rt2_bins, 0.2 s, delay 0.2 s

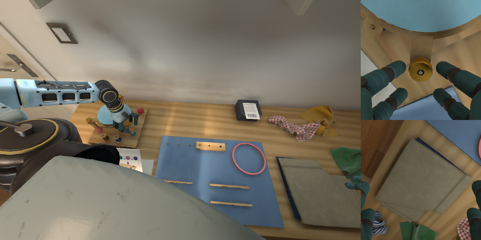R 378 -440 283, 0 0 -100, 50 87 0, 112, tips 19 -66 131, 19 66 131, -19 66 131, -19 -66 131. L 290 416 138, 0 -9 -100, 99 -10 0, 33, tips 18 25 131, 19 -25 131, -19 -24 131, -19 23 131. Base. Head 29 57. Camera 113 33 716, 47 26 -84, 48 -88 0

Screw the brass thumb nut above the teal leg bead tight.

0 128 128 128 128 128 128 0 128 128 128 128 128 128 128 128 128 128 128 128 128 128 128 128 128 130 180 128 128 128 128 128 128 128 128 128 128 128 128 128 128 128 128 128
